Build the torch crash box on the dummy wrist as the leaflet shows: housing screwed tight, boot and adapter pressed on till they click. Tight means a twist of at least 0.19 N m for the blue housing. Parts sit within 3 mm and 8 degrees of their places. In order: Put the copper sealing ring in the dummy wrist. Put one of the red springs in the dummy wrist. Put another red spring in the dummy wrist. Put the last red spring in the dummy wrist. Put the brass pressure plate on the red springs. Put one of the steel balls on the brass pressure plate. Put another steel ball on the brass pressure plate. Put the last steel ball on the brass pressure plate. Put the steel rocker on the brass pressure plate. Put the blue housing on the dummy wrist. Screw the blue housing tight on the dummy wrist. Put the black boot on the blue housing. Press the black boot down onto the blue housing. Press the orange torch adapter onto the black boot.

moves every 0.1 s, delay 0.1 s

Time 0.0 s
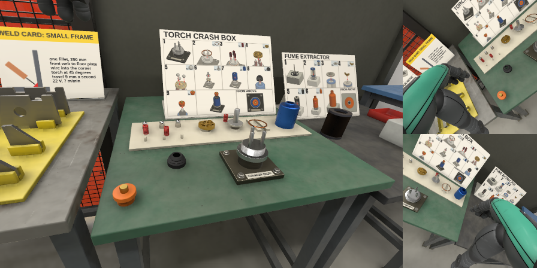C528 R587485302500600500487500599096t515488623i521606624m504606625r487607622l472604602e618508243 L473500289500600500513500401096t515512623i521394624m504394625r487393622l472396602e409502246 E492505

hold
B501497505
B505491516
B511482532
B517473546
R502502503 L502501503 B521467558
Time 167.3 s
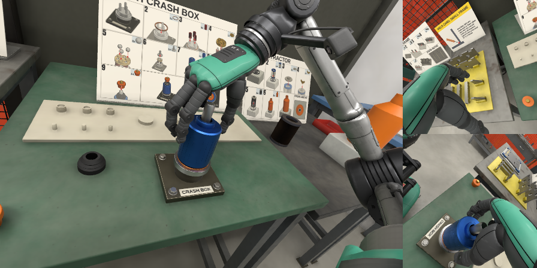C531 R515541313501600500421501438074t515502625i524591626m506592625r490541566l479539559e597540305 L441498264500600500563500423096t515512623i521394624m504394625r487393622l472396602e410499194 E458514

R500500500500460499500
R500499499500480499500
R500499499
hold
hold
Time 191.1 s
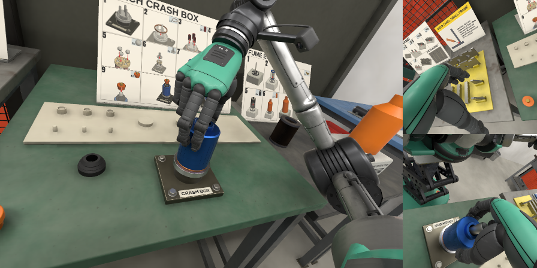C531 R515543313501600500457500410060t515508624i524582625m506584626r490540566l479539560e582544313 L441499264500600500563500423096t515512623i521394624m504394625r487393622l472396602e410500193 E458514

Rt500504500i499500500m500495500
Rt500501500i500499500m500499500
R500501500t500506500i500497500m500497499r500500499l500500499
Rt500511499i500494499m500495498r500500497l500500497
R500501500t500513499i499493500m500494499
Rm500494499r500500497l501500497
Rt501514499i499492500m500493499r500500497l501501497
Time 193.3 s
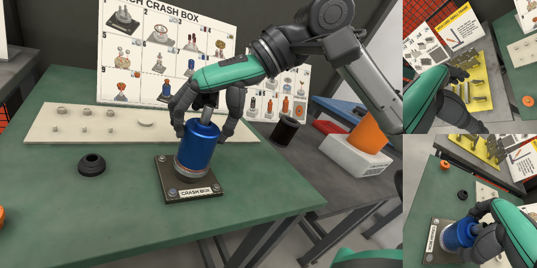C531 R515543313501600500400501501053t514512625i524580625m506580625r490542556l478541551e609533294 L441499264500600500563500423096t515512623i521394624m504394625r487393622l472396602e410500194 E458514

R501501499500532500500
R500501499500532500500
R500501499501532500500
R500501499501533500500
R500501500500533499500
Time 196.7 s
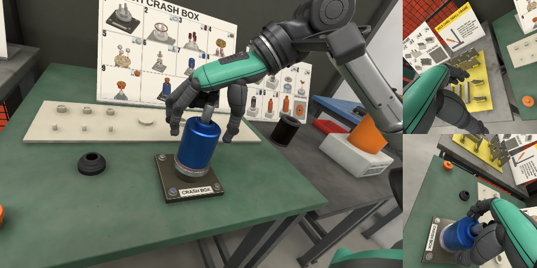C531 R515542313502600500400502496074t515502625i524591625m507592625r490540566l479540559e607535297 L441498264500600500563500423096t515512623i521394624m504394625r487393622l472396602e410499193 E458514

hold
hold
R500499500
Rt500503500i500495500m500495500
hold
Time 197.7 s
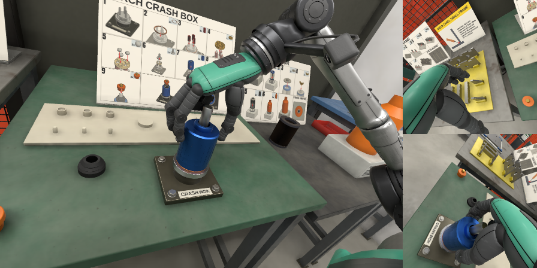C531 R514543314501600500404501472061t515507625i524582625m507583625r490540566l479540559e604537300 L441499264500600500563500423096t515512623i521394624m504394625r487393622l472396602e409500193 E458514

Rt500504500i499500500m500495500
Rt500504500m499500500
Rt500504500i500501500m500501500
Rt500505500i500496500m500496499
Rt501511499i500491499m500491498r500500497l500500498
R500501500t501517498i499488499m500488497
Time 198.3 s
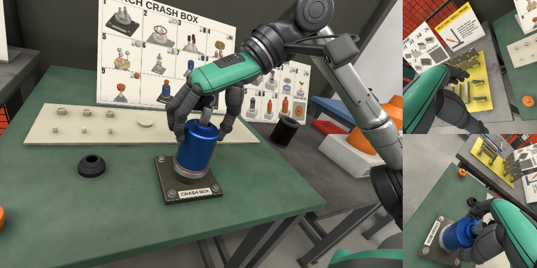C531 R514543314501600500404501472055t515511625i524581626m506581625r490540566l479540559e604537300 L441499264500600500563500423096t515512623i521394624m504394625r487393622l472396602e409500193 E458514

Rt501517498r500500497l501500497
Rt501519498i499489499m500489498r500500497
R501501500r500500497l501501498
R501501500500501500500r500500497l500500498
R501501500500504499500r500500497l500500498
R501500500500506499500
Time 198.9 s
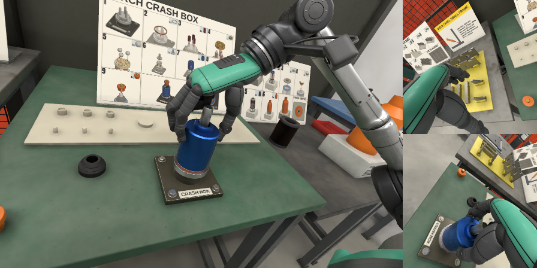C531 R514543314501600500404501473053t515511625i524579625m506579625r490540560l479540555e604537300 L441499264500600500563500423096t515512623i521394624m504394625r487393622l472396602e410500194 E458514

R501500500500507500500r500501497l500501498
R501500500500508500500
R501500500500508500500
R501501500500506500500t506519498m499488498r500501499l500501499
R501500501500505500500
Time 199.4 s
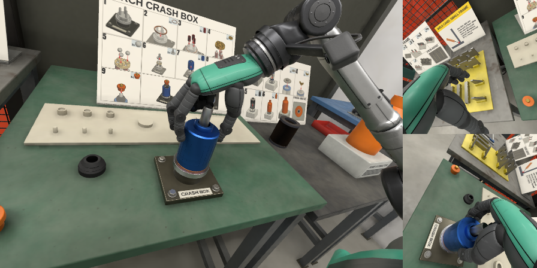C531 R514543314501600500401501485053t512512624i525579625m507580625r490541557l479541552e606535298 L441499264500600500563500423096t515512623i521394624m504394625r487393622l472396602e410500194 E458514

R501500501500504500500
R501501501500503500500t507519497r499501499l500500499
R501500500500503500500
R501500500501503500500
R501500500501503500500
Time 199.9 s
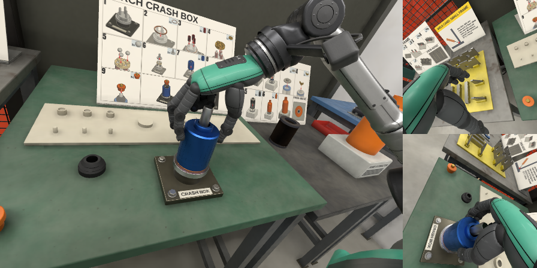C531 R514543314501600500400501490053t513512624i525579626m506579626r490542556l478542551e607535296 L441499264500600500563500423096t515512623i521394624m504394625r487393622l472396602e410500193 E458514

R501500500500504499500
Rt507519498i497489498r500501500
R500500500500499500500
hold
hold
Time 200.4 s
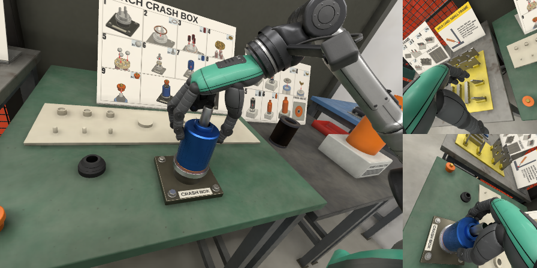C531 R514543314501600500400501491053t514511624i524579625m506579626r490543556l478542551e608534296 L441499264500600500563500423096t515512623i521394624m504394625r487393622l472396602e410500193 E458514

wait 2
R501500500
R501500500500502500500
R501500500500503500500
R501499500500504500500
R501500500500504500500
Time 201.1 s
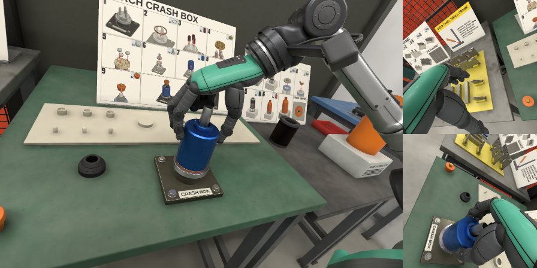C531 R514543314501600500400501493053t514511624i524579625m506579626r490543556l478542551e608534296 L441499264500600500563500423096t515512623i521394624m504394625r487393622l472396602e410500193 E458514

Rt507520498
R501499500500503500500
R501499500500503500500
hold
R501499499501502500500
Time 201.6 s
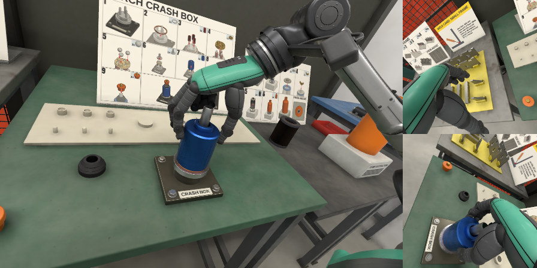C531 R514543314501600500400501497053t514511624i524579625m506579626r490543556l478542551e609534295 L441499264500600500563500423096t515512623i521394624m504394625r487393622l472396602e410500193 E458514

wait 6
Rt508520498m500489497
hold
hold
Rt504510500i499494500m500494499
Rt500499500i500499500m500499500
Ri500501500m500501500
Rt500498500i500502500m500501500
Rt500498500i500502500m500502500
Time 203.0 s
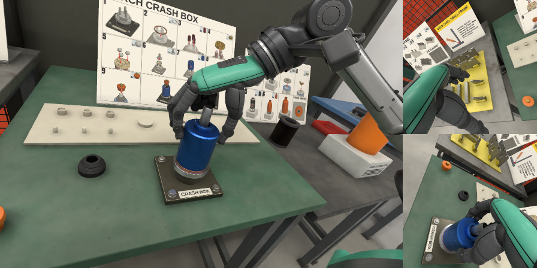C531 R514543314501600501400501498056t514510625i524581625m506581626r490543556l478542551e609533295 L441499264500600500563500423096t515512623i521394624m504394625r487393622l472396602e410500193 E458514

Rt500497500i500502500m500502500
Rt501493500i499508500m500510500r500499504l500499503
Rt501489500i499513500m500514500
Rt501490500i499512500m500513500r500498507l501498506
Ri500507500l501499503
Rm500502499r500501503l500500503
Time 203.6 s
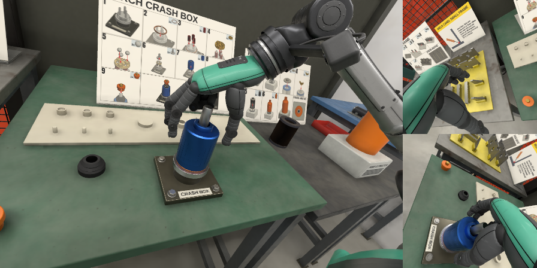C531 R514543314501600501400501498077t514500625i524592626m506593626r490542559l478540553e609533294 L441499264500600500563500423096t515512623i521394624m504394625r487393622l472396602e409500193 E458514

Rr500500502l500500502
R500496500r500500502
R500490501r500499502l500500502
R501481501l501500501
R501473501l501500501
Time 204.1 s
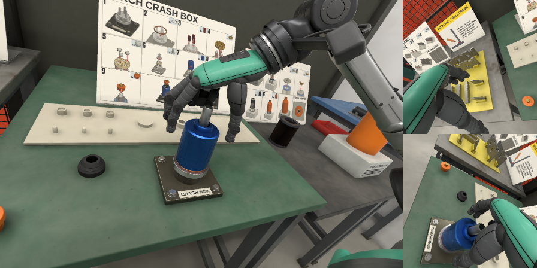C531 R514540314501600501400501498085t515496625i524597626m506597625r490541565l478540559e608534296 L441499264500600500563500423096t515512623i521394624m504394625r487393622l472396602e409500193 E458514

R501467501
R501464501
R506468502
R515476504500499500500
R525487506499498500500
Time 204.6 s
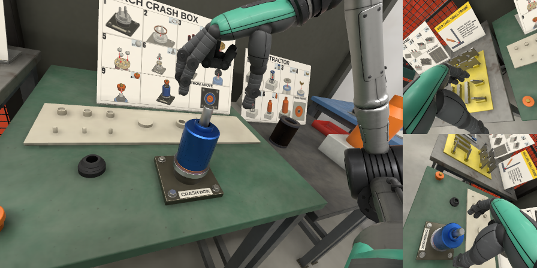C531 R517524315501600501400501498085t515496625i524597626m506597625r490541566l479539559e594539307 L441499264500600500563500423096t515512623i521394624m504394625r487393622l472396602e410500193 E458514

R534497507499497500500
R538503509500496500500
R539503511500497500500
R539502511500497500500e533481463
R539501510500497500500
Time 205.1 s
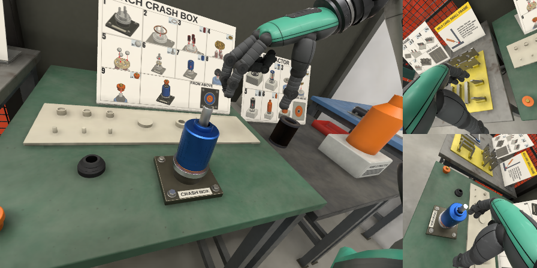C531 R535523320500600500400500493085t515496625i524597626m506597625r490541566l479539559e608533295 L441499264500600500563500423096t515512623i521394624m504394625r487393622l472396602e409500193 E458514

R540502510500497500500
R540503510500497500500
R538503509500497500500
R533501508500497499500
R526500507500498499500
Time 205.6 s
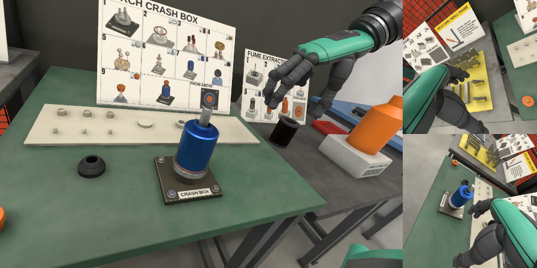C531 R555525325499600500401499487085t515496625i524597626m506597625r490541566l479539559e618528280 L441499264500600500563500423096t515512623i521394624m504394625r487393622l472396602e409500193 E458514

R518501506500498499500
R511502504
R505501501
hold
hold
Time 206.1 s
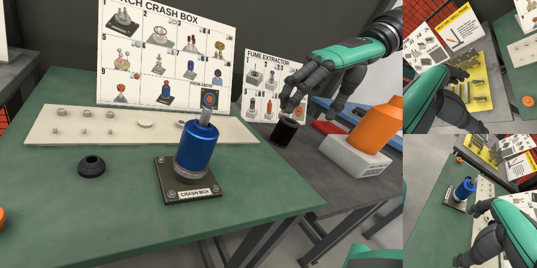C531 R562525327500600500401500485085t515496625i524597626m506597625r490541566l479539559e619527278 L441499264500600500563500423096t515512623i521394624m504394625r487393622l472396602e409500193 E458514

R500499500
hold
Li501500500r500508501l500501501
Li502500500m501500500r500538496l502520507
Li502500500m502500500r502563471l505552498
Lr502554450l507562471
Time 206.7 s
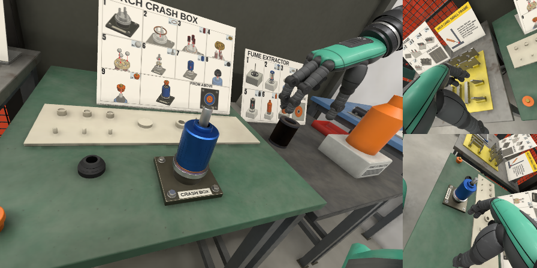C531 R563525327500600500401500485085t515496625i524597626m506597625r490541566l479539559e619527278 L441499264500600500563500423096t515512623i522395624m504394625r487407623l472401605e409500193 E458514

Lr502526452l505541452
Lr501505473l502514462
Ll500500482
hold
L501501501500502500500t500495501i501509501m500506500r500499498
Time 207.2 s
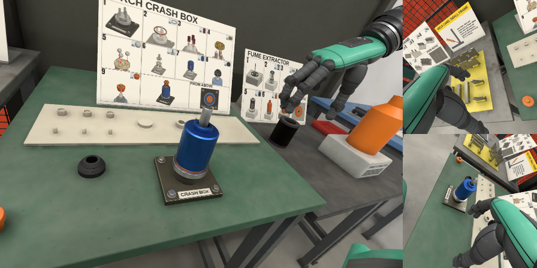C531 R563525327500600500401500485085t515496625i524597626m506597625r490541566l479539559e619527278 L441499264500600500563500423096t515512623i523394624m506394625r490460568l478462562e409500193 E458514

L503504504500504500500t500489501i501514501m500511500e499501499
L505508507500508500500t500489501i500514500m500512500e499500496
R500500500 L507511510500512500500t500488500i500511500m500512500
L509513513500514500500t500489500i500505500m500511500
L511514514500516500500t500494500i500504500m500505500e496509504
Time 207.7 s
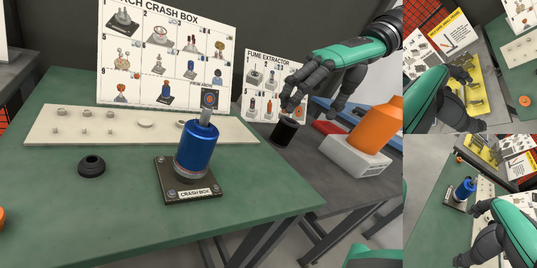C531 R563525327500600500401500485085t515496625i524597626m506597625r490541566l479539559e619527278 L442502266500600500557500418079t515501624i524410625m506405625r490459566l478461560e409501193 E458514

L512515514501517500500t500498500i500501500m501500500
L513516515501518499500t500494500i500504500m500502500r500500499l501499499
L513516516500518499500t500498500i500501500m500502500r500501500
L512517517500517500500t500496500i500502500m500503500
L511517517501517500500t500501500i500499500m500501500r500500501
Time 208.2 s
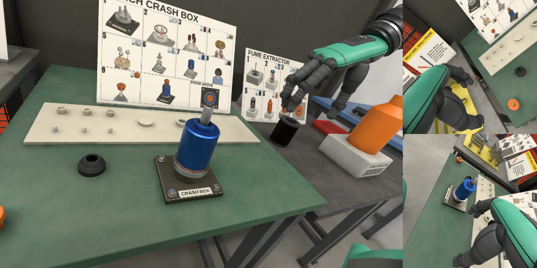C531 R563524327500600500401500485085t515496625i524597626m506597625r490541566l479539559e619527278 L449510275500600500526500403060t515490624i524416625m506414625r490460566l479461559e407506197 E458514

L512517516501518500500
L513516516500518500500
L513515516500517499500
L513515516500517499500e501511512
L513516516500518500500
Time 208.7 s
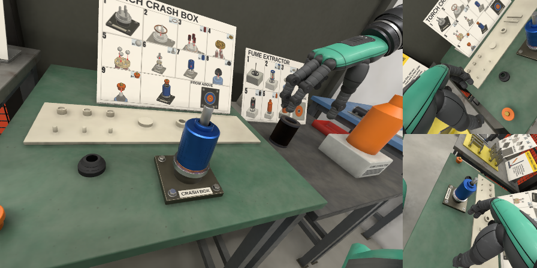C531 R563524327500600500401500485085t515496625i524597626m506597625r490541566l479539559e619527278 L456519284500600500493500400061t515491624i524415625m506415625r490460566l479461559e406513204 E458514

L513517516501518500500
L513518516501517499500
L512517516500517500500
L512517516500517500500
L513516516500518500500
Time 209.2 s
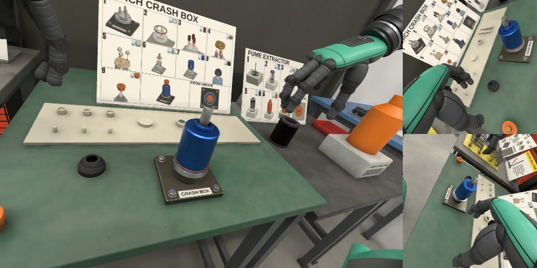C531 R563525327500600500401500485085t515496625i524597626m506597625r490541566l479539559e619527278 L463528293500600500462500408061t515491624i524415625m506415625r490460566l479461559e408520212 E458514

L513517515500518500500
L512518516501517500500
L512518516501517499500e510511516
L512519516500517499500
L510520515500517500500
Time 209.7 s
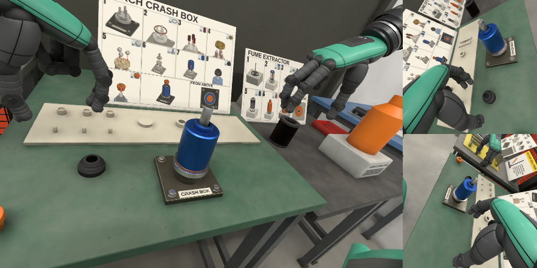C531 R563525327500600500401500485085t515496625i524597626m506597625r490541566l479539559e619527278 L469538301500600500434500425061t515491624i524415625m506415625r490460566l479461559e413527221 E458514

L508524512500514500500
L505529509501509500500
L502533506501504500500
L501534503e496516497
L500531501500500500500
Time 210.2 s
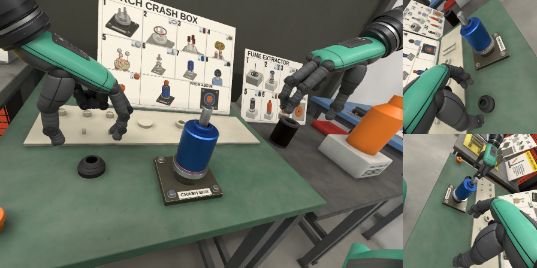C531 R562525327500600500401500485085t515496625i524597626m506597625r490541566l479539559e619527278 L473552308500600500420500441061t515491624i524415625m506415625r490460566l479461559e416536227 E458514

L499524500e497516498
L499514499
L500505499
hold
hold
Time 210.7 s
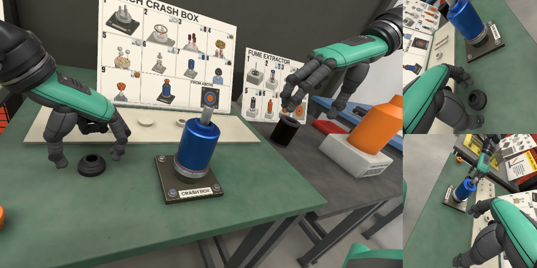C531 R563524327500600500401500485085t515496625i524597626m506597625r490541566l479539559e619527278 L473563307500600500419500441061t515491624i524415625m506415625r490460566l479461559e415541225 E458514

L500500500
L500501500
hold
L500501500
L500502501
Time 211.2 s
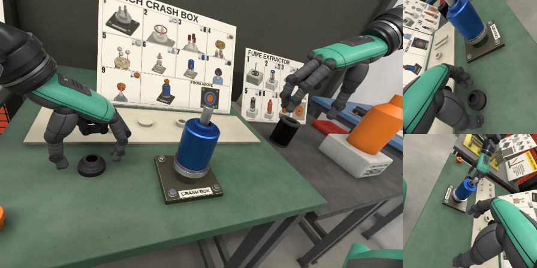C531 R563524327500600500401500485085t515496625i524597626m506597625r490541566l479539559e619527278 L473563308500600500419500441061t515491624i524415625m506415625r490460566l479461559e415541225 E458514

L501504501
L501504500
L501504499
L500503499
L500503499
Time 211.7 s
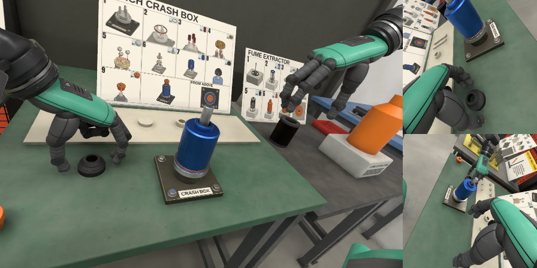C531 R563524327500600500401500485085t515496625i524597626m506597625r490541566l479539559e619527278 L473565308500600500419500441061t515491624i524415625m506415625r490460566l479461559e415542225 E458514

L500503500
hold
hold
hold
Lt500495500i500505500m500505500
hold
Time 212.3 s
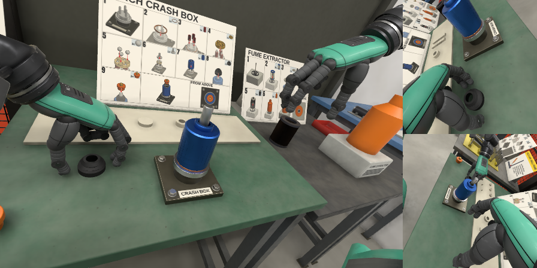C531 R563524327500600500401500485085t515496625i524597626m506597625r490541566l479539559e619527278 L473566308500600500419500441061t515491624i524415625m506415625r490460566l479461559e415543225 E458514

Lt500495500i500505500m500505500
Lt500496500i500505500m500505500
Lt500496500i500505500m500505500
Lt500496500i500505500m500505500
Lt500496500i500505500m500505500
